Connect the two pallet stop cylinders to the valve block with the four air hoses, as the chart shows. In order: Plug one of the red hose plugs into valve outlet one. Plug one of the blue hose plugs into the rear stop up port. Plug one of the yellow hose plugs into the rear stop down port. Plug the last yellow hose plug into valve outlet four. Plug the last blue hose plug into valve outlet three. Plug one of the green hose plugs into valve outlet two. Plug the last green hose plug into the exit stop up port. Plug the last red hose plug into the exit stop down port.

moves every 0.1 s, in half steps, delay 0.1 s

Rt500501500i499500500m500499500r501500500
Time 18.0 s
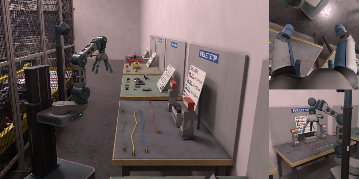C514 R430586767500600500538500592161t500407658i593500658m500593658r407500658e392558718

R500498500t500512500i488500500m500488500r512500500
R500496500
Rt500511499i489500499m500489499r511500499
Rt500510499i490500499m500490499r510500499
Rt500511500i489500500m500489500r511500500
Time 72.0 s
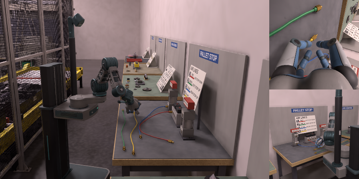C514 R503654703521565573580446525028t500477658i523500657m500524658r476500658e456559676

hold
hold
R498506513
R497512527
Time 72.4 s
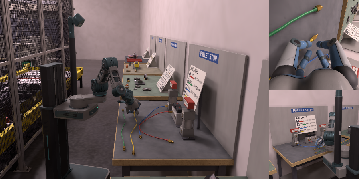C514 R503654703521565573581446525028t500477658i523500657m500524658r476500658e456558676

R495516536
R496516533
R497512527
R500508518
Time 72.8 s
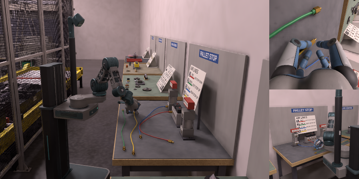C514 R502657710521565573581446525028t500477658i523500657m500524658r476500658e457559679

R498504511
R498502502t500505500i495500500m500495500r505500500
R500502500
Rt500505500m500494500r505500500
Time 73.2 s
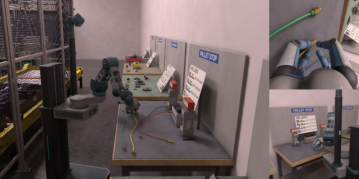C514 R502658712521565573581446525024t500479658i521500657m500522658r478500658e458559681

R500504500t500505500i495500500m500494500r506500500
R500504500t500505500i495500500m500495500r505500500
R500504500t500506500m500494500r506500500
R500504500t500499500i495500500m500494500r506500500
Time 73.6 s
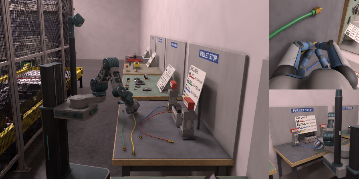C514 R502659712521565573581446525012t500485658i516500657m500515658r484500658e458559680

Ri495500500m500494499r506500499
R500502500i495500500m500494499r507500499
Ri495500500m500494500r507500499
R500502500i494500499r507500499
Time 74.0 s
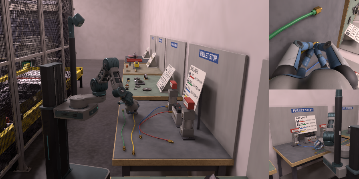C514 R502659712521565573581446525009t500483658i512500658m500511658r488500658e458560680

Rt500507497i490500495m500489494r511500494
Rt500520489i471500480m500470479r530500479
R500504502t500530480i457500463m500457461r543500462
Rt500530479i457500461m500456459r544500460
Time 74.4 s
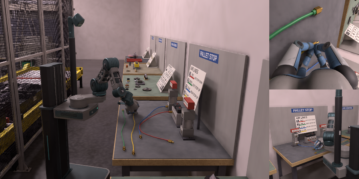C514 R502660712521565573581446525005t500485657i509500657m500509658r490500658e458560680

Rm500456459r545500459
Rt500532477i457500459m500454456r546500456
hold
hold
R500486502500502500500
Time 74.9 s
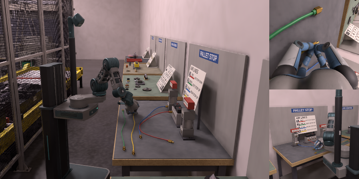C514 R502660712521565573581446525004t500485657i507500657m500509658r490500658e458560680

R503468504500504500500
R510450508500514500500t500530479i459500463m500457460r544500460
R519442513500524502500t500525484i465500472m500462469r538500469
R524442520498532502500t500520488i472500479m500469477r531500477
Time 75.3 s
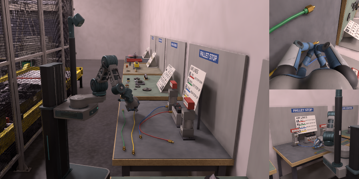C514 R503652713526566571582447519005t500485657i507500657m500509658r490500658e455556683

R529446521498536502500t500516491i478500485m500475483r525500483
R531450522499536504500
R531452522499536504500
R533454524498538502500t500518490i475500483m500472481r528500481
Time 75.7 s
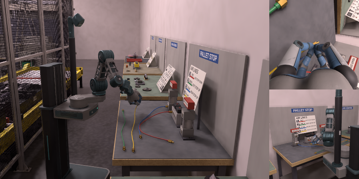C514 R510641717541568561586450499005t500485657i508500657m500510658r490500658e448548697

R535458524498538502500t500521488i471500478m500468476r532500476
R538462527498536502500t500524486i467500474m500464472r536500472
R540466527497536505500t500527483i463500469m500460467r540500467
R542470528497538505500t500529480i460500465m500457462r543500462
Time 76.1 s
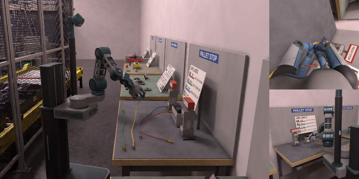C514 R518633722554570547584452476005t500485657i508500657m500509658r490500658e440543712

R545472530498538502500t500532477i457500459m500454456r546500456
R545474532498538502500
R547474531496538503500
R547476533496538503500
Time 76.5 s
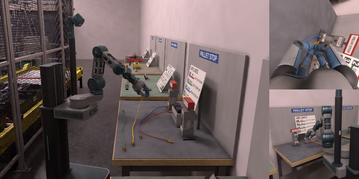C514 R528627728562572531576454454005t500485657i507500656m500509658r491500658e433541724

R549480533496538503500
R551482533496538503500
R553484532496538503500
R555486532496538503500
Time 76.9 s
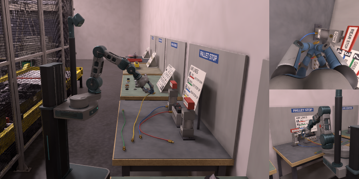C514 R539623734566574512562455436005t500485657i507500656m500509658r491500658e431542732

R559492529497538505500
R560500525496536503500
R558510517496532503500
R549514511496522503500
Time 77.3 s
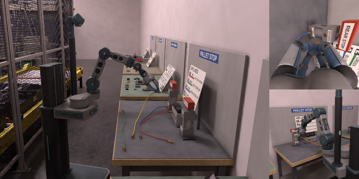C514 R551621739565576493545455423005t500485657i507500656m500509658r491500658e440545739

R535516503498514500500
R518510498t500530479i460500463m500456460r544500460
R506504499t500526484i466500472m500462469r538500469
Rt500524485i468500475m500464472r535500472
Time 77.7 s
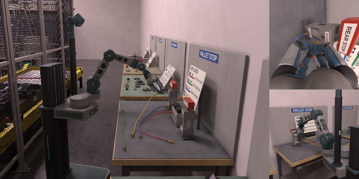C514 R557624740563576487538455419005t500485657i507500656m500509658r491500658e449550742

hold
hold
R510500500501502506500
R519502504500504510500
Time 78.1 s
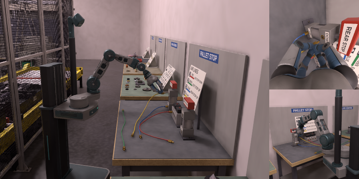C514 R557624740563576487538455419005t500485657i507500657m500509658r491500658e449550742

R525504505500504512500
R526504507502502510500
R523502502
R518500500
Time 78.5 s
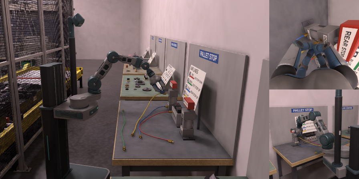C514 R563625741557581486540458418005t500485657i507500657m500509658r491500658e456553742

R515498501
R515498501
R514500499
R512500500
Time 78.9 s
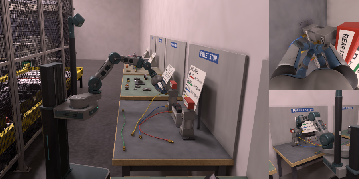C514 R566625741556581486540459418005t500485657i507500657m500509658r491500658e460555742

Rt500527483i464500470m500460467r539500467
Rt500529480i461500465m500457462r543500462
R506500499t500532477i458500460m500454456r546500457
hold
hold
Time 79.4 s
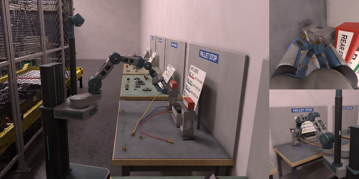C514 R567625741556581486540459418005t500485657i507500656m500509658r491500658e461556742

R512500500
R518500500
R524500499
R526500499
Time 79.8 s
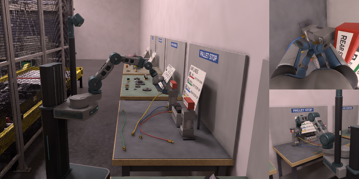C514 R567625741556582486540459418005t500485657i507500656m500509658r491500658e462556742

R528500498
R522500500
R524500499
hold
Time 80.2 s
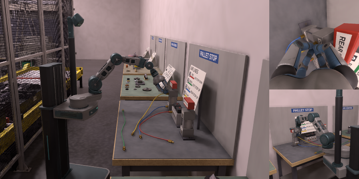C514 R568625741555583486541459418005t500485657i507500656m500509658r491500658e464557742

R516500499
R508500498
R500500500
R494500499
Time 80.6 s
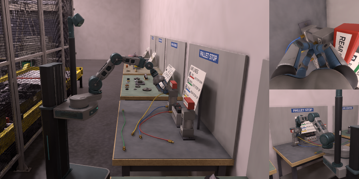C514 R568625741556582487541459418005t500485657i507500656m500509658r491500658e463557741

R493500497
R493500497t500529480i461500466m500457462r543500462
Rt500532477i458500460m500454456r546500456
hold
hold
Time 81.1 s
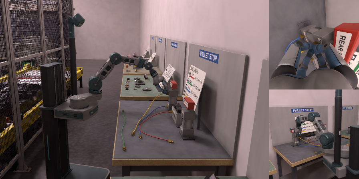C514 R568625741557581487540458418005t500485657i507500656m500509658r491500658e461556741

R498500498t500529480i462500466m500458462r542500462
R502500500t500515490i481500484m500477481r523500481
R502498498t500498498i507500498m500504496r496500496
R498494498t500491500i516500501m500514499r486500499
R487482496500502500500t500490501i515500502r484500500
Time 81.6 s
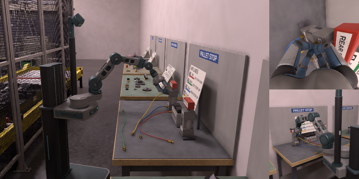C514 R568625741557581486540459418007t500485656i508500655m500511657r490500657e462556742

R476474493500504500500t500492502r488500502e475490505
R462472473498510500500t500498501r495500501
R448474453498518498500
R436476433496526499500
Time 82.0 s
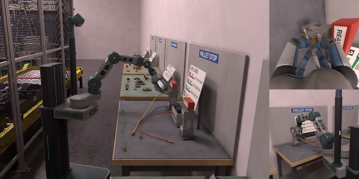C514 R564620738556581484537458417029t500475657i523500657m500523657r476500657e457554742

R431480422496532499500
R435488417494536499500
R442494414494538499500
R450500412494540499500
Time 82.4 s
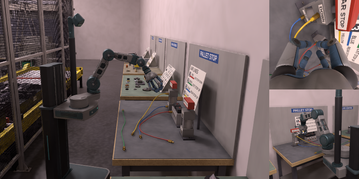C514 R550616723553579470518455412028t500476657i523500657m500524657r476500657e446548741

R454504413494540499500
R458508414494540499500
R461510416494540499500
R461510416494540499500
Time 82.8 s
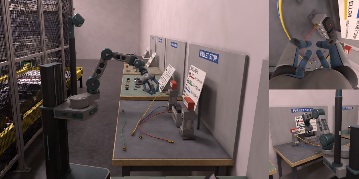C514 R539616704543577454492452413028t500476657i523500657m500524657r476500657e445547740

R461508416494540499500
R461508416496538499500
R463510418495538497500
R461510416493540497500
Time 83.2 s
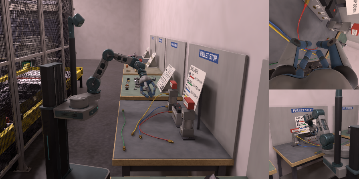C514 R531618686529575441468449420028t500476657i523500657m500524657r476500657e448549737

R461508416494540499500
R461508418494538499500e535520479
R461508418494538499500
R461508418493538497500
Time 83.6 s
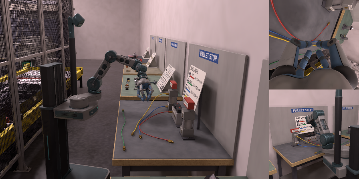C514 R522620668512572432446447435028t500476657i523500657m500524657r476500657e455551732

R463510416493538497500
R463510416493538497500
R464512420494538499500
R464520422496538499500
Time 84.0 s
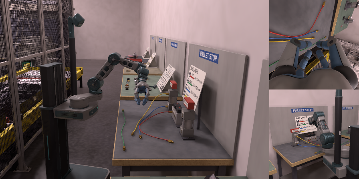C514 R513622651493569428429446455028t500476657i523500657m500524657r476500657e463555724

R466530421496538499500
R469546429493536497500
R476562440493532497500
R483572454496528499500
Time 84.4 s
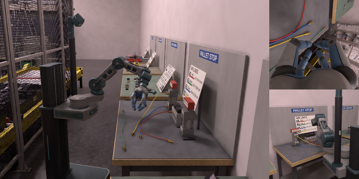C514 R505628635474567430419446478028t500476657i523500657m500524657r476500657e473562712

R487576468498522498500
R491576475498518498500
R494572481498516498500
R497560486498512500500
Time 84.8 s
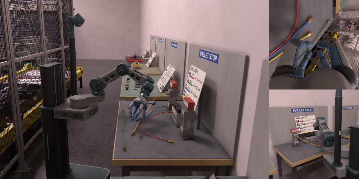C514 R502644627462566434416446494028t500476657i523500657m500524657r476500657e482573704

R498542490498508500500
R499520496
hold
R500500500
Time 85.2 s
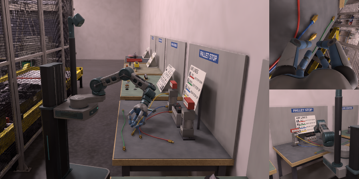C514 R501653625458565436416446501028t500476657i523500657m500524657r476500657e486580700

hold
hold
R497508486502498498500
R496514472502494498500
R495518462500494500500e491506484
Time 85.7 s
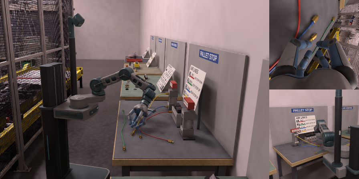C514 R501654624459565436416446500028t500476657i523500657m500524657r476500657e486580700

R495518464500494500500e493508483
R496516472e493508487
R496510480500498498500
hold
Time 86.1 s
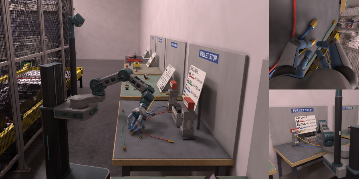C514 R500658617461565435416447497028t500476657i523500657m500524657r476500657e485582696

R500502498500498500500t500505500i496500500m500496500r504500500
R500502500
Rt500505500i496500500m500496500r504500500
R500504500t500505500i495500500m500496500r504500500
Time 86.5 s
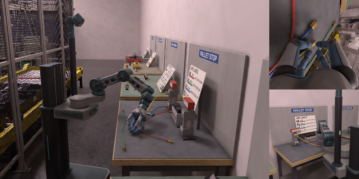C514 R500659615462566435415447496023t500480658i521500657m500521657r478500657e484582695

R500504500t500505500m500496500r504500500
R500504500t500505500i495500500m500496500r504500500
R500504500t500500499i495500500m500496500r504500500
Rt500499500i495500500m500496500r505500500
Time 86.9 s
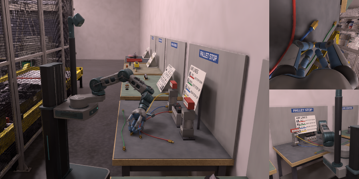C514 R500659615462566435415447496013t500485658i516500657m500517657r482500657e484583695

Ri495500500m500496500r505500500
R500502498i495500500m500496500r505500500
Ri495500500m500495500r506500499
R500504498i495500500m500495500r507500499
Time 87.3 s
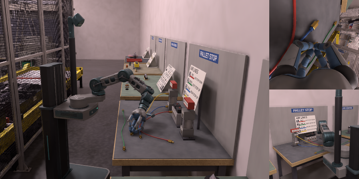C514 R500659615462566435415447496010t500484658i511500658m500513657r486500658e484583695

Rm500494500r507500499
Rm500493499r507500499
R500504500t500506497i489500494m500490494r510500494
Rt500507497i488500493m500489493r511500493
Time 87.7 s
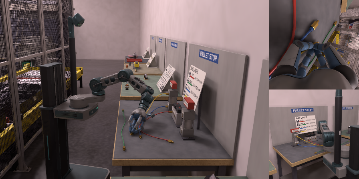C514 R500660615462565434415447496009t500484658i510500659m500512660r488500659e484583695

Ri488500494r511500494
Rm500488494r510500495
Rt500507497i488500493r511500494
Rt500508497i486500493m500486493r512500494
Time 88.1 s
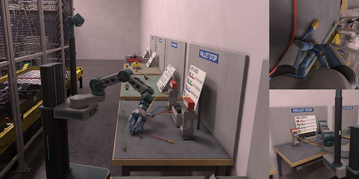C514 R500660615462565434415447496007t500485657i509500659m500511659r490500658e484583695

Rt500509496i485500492m500485492r513500493
Ri484500491m500484491r515500492
R500494500t500510495i483500490m500482490r516500491
R502476500500498500500t500511494i482500489m500481489r517500490
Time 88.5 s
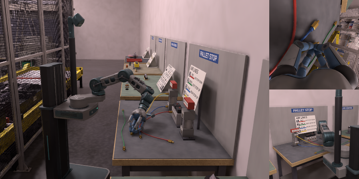C514 R500660616462566435415447496007t500485657i508500659m500511659r490500658e484583695

R507460507502490500500i481500488m500480488r518500489
R517454515502478502500t500512493i480500487m500479487r520500488
R525456522502468502500t500513493i479500486m500478486r521500487
R529464525502462502500t500514493i478500486m500477486r522500487
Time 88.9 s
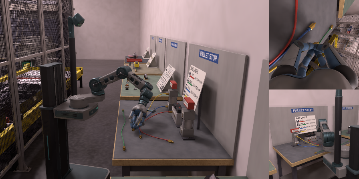C514 R503652617469566432417447486006t500486657i508500658m500511658r490500658e481577698

R530468527502462502500t500514492i477500485m500476485r523500485
R532472528504462501500t500515492i476500484m500475484r524500485
R534476528504460501500t500516491i475500483m500474483r525500484
R534480528504460501500t500517491i474500482m500473482r526500483
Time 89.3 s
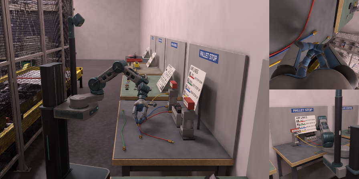C514 R510646623489568427425446462006t500486657i507500658m500511658r490500658e474568706

R536482529504460501500t500517490i473500481m500472481r527500482
R536486529502462502500t500518490i472500480m500471480r528500481
R536488529502462502500t500519489i471500479m500470479r529500480
R537490531504460501500i470500478m500469478r530500478
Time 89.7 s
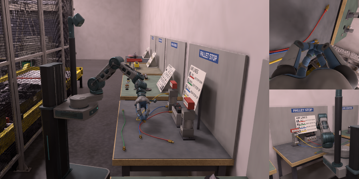C514 R518642629509569428440446441006t500486657i507500658m500510658r490500658e466561710

R536492529504460501500t500520488i469500477m500468477r531500478
R536494529504460501500t500521487i468500476m500467476r532500477
R539496531504462501500t500522487i467500475m500466475r533500476
R539498533504462501500t500522486i466500474m500465474r534500474
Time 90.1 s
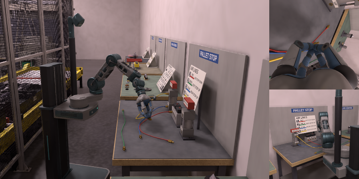C514 R527641636528571436460447425006t500486657i507500658m500510658r490500658e461556712

R539500533504460501500t500523486i465500473m500464473r535500474
R539500531504460499500t500524485i465500472m500464472r536500472
R539498531504460501500i464500471m500463471
R539500531504460501500t500525484i463500470m500462470r538500470e491500487
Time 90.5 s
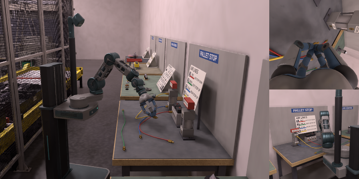C514 R535641643544573448483449415006t500486657i507500658m500510658r490500658e457554711

R541502531504460501500t500526483i462500468m500461468r538500469
R541502531504460501500m500460468r539500468
R544506528504460501500t500527482i461500466m500459466r540500467
R548512525504462501500i460500465m500459465r541500465
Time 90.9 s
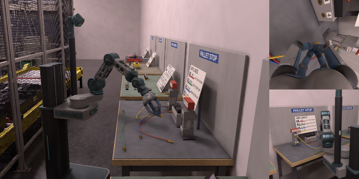C514 R545641650556575464509451413005t500486657i506500658m500510658r490500658e457554708

R551516522504462501500t500528481i459500464m500458464
R553522518504464501500t500529480i459500463m500457463r542500463
R545524511504470501500i458500462m500457462r543500462
R536522505504480499500t500530479i457500460m500456460r544500461
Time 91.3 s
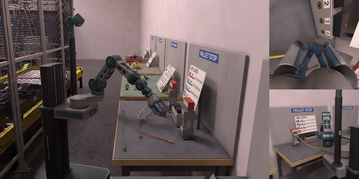C514 R555645655562576482533454418005t500486657i506500658m500510658r490500658e462557700

R523516502502488500500t500530478i457500459m500455459r544500459
Rt500529480i458500462m500457462r543500462
Rt500527482i461500466m500459466r540500466
Rt500523485i466500472m500464472r536500472
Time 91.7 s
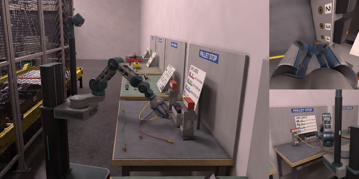C514 R560648656563576487539455420005t500486657i506500658m500510658r490500658e466560695

R500500498
hold
hold
R509502504500494500500
R520504506500490502500
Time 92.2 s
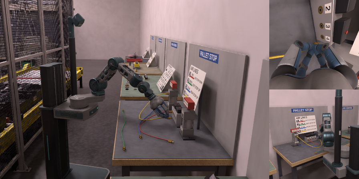C514 R560648656563576488539455420006t500486657i506500658m500510658r490500658e466560695

R524506506500490502500
R524504507500492502500
R522502506500494502500
R519500502
